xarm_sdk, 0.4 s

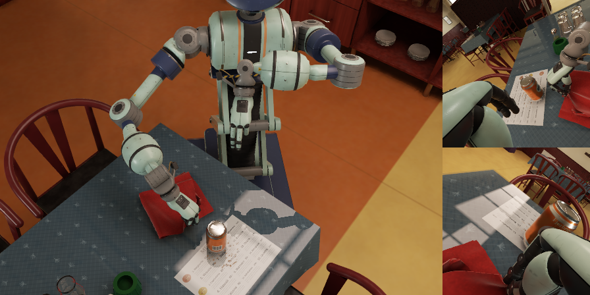R 613 -265 23, -2 0 -100, 62 78 -1, 0, tips 15 40 125, 25 48 125, 7 51 126, -10 43 56. L 451 -94 260, 0 0 -100, -98 17 0, 84, tips 15 4 124, 24 -93 125, 6 -98 125, -10 -40 66. Camera 1411 -251 1384, -63 7 -78, 10 99 1
right.set_servo_cartesian([613.1, -264.8, 23.2, -179.2, -0.9, 141.4])
right.set_gripper_position(0)
right.move_thumb(14.8, 39.5, 125.1)
right.move_index(25.1, 47.6, 124.9)
right.move_middle(7.0, 50.7, 126.0)
right.move_ring(-10.0, 43.5, 55.6)
left.set_servo_cartesian([451.3, -93.8, 260.5, -180.0, 0.2, -100.1])
left.set_gripper_position(742)
left.move_thumb(15.2, 3.5, 124.4)
left.move_index(23.9, -93.0, 125.2)
left.move_middle(5.9, -97.6, 125.3)
left.move_ring(-10.0, -40.4, 66.3)

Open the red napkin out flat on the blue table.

right.set_servo_cartesian([623.6, -284.4, 39.0, -180.0, -0.5, 133.8])
right.move_thumb(16.7, 58.0, 118.0)
right.move_index(20.9, 39.6, 121.4)
right.move_middle(5.7, 42.2, 121.5)
right.move_ring(-10.0, 42.8, 55.7)
left.set_servo_cartesian([463.9, -112.8, 218.5, -179.6, 0.3, -117.0])
left.set_gripper_position(462)
left.move_thumb(15.2, -13.4, 124.2)
left.move_index(23.9, -76.2, 125.3)
left.move_middle(5.8, -79.5, 125.3)
left.move_ring(-10.0, -40.4, 66.2)
